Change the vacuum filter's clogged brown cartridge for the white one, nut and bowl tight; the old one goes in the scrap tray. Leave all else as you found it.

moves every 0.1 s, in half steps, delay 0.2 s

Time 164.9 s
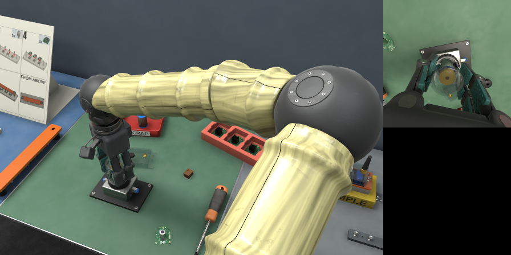C543 R452675400500600501433499574048e536570329

R500500500500510500500
R500500500500522500500
R500500500500528500500e494494499
R500498500500528500500
R498498498500530500500
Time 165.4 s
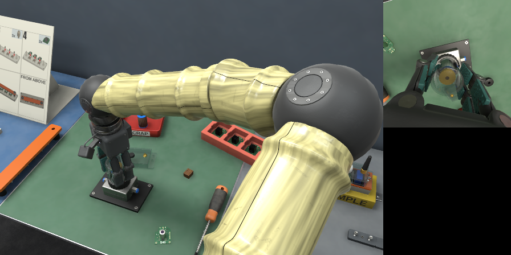C543 R452675400500600501438499579048e536569329

R498498498500522500500
R496498499500512500500
hold
R498498500500502500500
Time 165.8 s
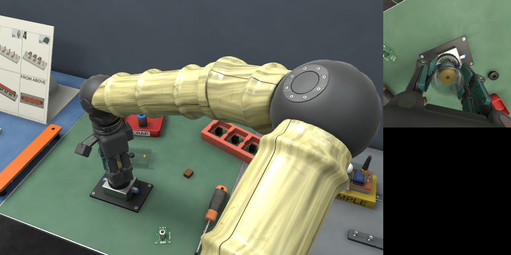C543 R452675400500600501452499588048e534568328

hold
R498500500500504500500
R498500500500514500500e502500500
R498500500500524500500
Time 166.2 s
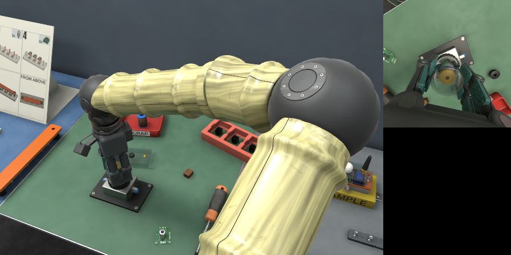C543 R452675400500600501454499589048e534567329

R500500500500528502500
R500498500500528502500
R500498500500524500500
R500498500500518498500e496496501
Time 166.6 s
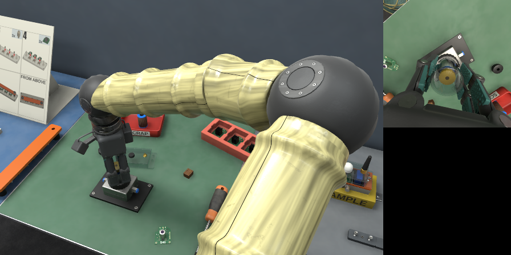C543 R452675399499600501469499595048e534566328

R498498500500512500500
hold
hold
R500500500500506500528
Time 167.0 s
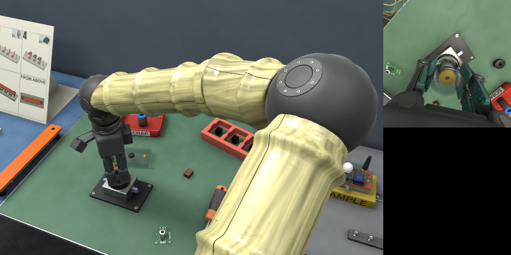C543 R452675400500600500475499597047e533566328

hold
hold
hold
R498488500500502500508
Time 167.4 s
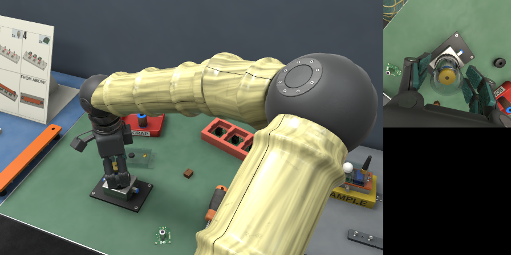C543 R452675400500600500477499597076e533566328

R498470500
R500452498502500500512
R499440496502498500500e507476479
R499438492504490499511e514478474
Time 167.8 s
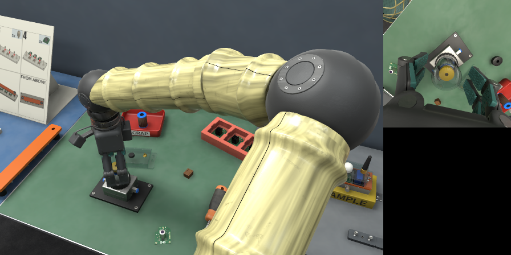C543 R452670400500600501478499598093e533563326

R502444486512476498500e523478466
R502452475520464499509
R503456465524456499500
R502460461529446494500e543478445
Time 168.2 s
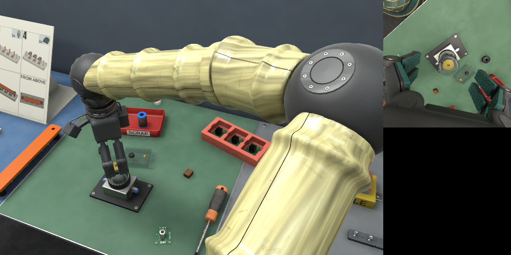C543 R452658396499599510462491592111e538558319

R504462457535440489500e548482440
R504464455536440485500e546482439
R504466455536442483500e540484440
R502472459532450481500e533488449
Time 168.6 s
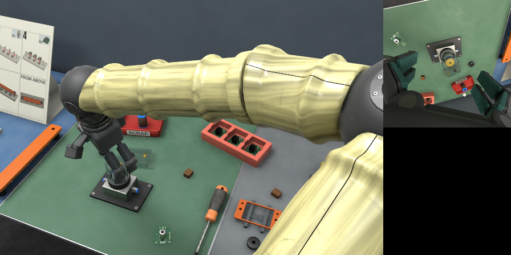C543 R453649387497594534426475563112e548553306

R503478467526458482500
R502482475520468485500
R501486482516478488500
R501492490509488493500
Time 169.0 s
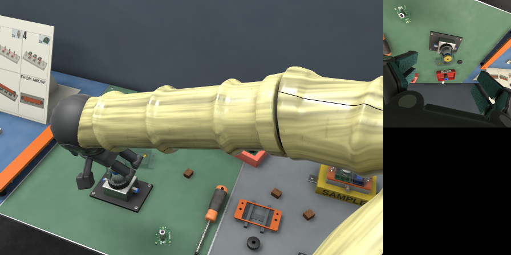C543 R454644380494586551407476529112e554551296

R499496496504496497500
hold
hold
hold
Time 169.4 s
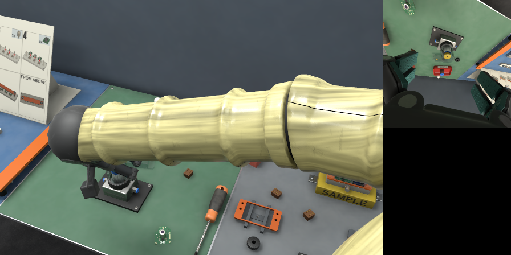C543 R454643378494583555405478523112e555550294

hold
hold
hold
hold
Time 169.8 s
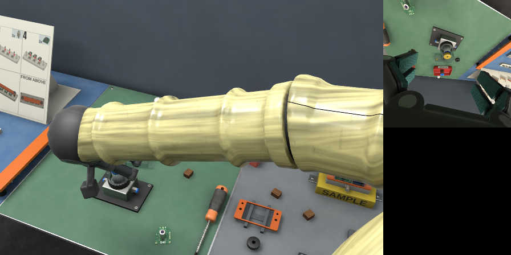C543 R454643378494583555405478523112e555550294

hold
hold
hold
hold
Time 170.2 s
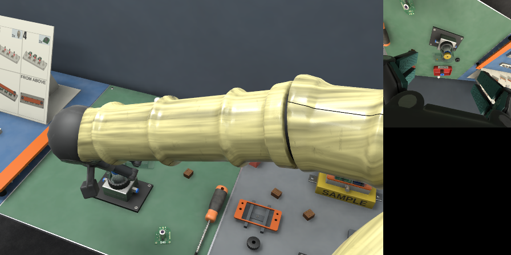C543 R454643378494583555405478523112e555550294

done
